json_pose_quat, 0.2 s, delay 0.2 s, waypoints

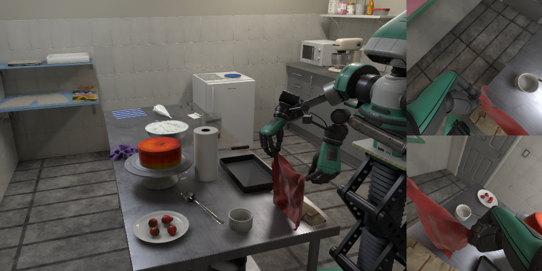R 490 -74 1069, -4 17 -99, 98 20 0, 0, tips 15 39 125, 20 52 126, 4 50 127, -13 47 122, -28 49 109. L 481 140 1068, 7 -57 -82, -35 -78 51, 0, tips 16 -42 125, 22 -51 126, 3 -49 126, -13 -47 121, -27 -49 109. Base. Camera 1152 1011 1594, -31 -89 -34, -94 33 -1
{"right": {"position": [0.490, -0.074, 1.069], "rotation": [0.067, -0.629, -0.772, -0.054], "gripper": 0.000, "thumb": [0.015, 0.039, 0.125], "index": [0.020, 0.052, 0.126], "middle": [0.004, 0.050, 0.127], "ring": [-0.013, 0.047, 0.122], "little": [-0.028, 0.049, 0.109]}, "left": {"position": [0.481, 0.140, 1.068], "rotation": [0.288, 0.940, -0.160, 0.087], "gripper": 0.000, "thumb": [0.016, -0.042, 0.125], "index": [0.022, -0.051, 0.126], "middle": [0.003, -0.049, 0.126], "ring": [-0.013, -0.047, 0.121], "little": [-0.027, -0.049, 0.109]}, "base": [0.000, 0.000, 0.000]}

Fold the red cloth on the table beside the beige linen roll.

{"right": {"position": [0.506, -0.074, 1.059], "rotation": [0.070, -0.629, -0.772, -0.052], "thumb": [0.017, 0.058, 0.117], "index": [0.019, 0.039, 0.121], "middle": [0.005, 0.042, 0.122]}, "left": {"position": [0.499, 0.140, 1.057], "rotation": [0.288, 0.940, -0.160, 0.088], "thumb": [0.017, -0.060, 0.118], "index": [0.020, -0.038, 0.120], "middle": [0.004, -0.043, 0.123], "ring": [-0.013, -0.048, 0.121]}}
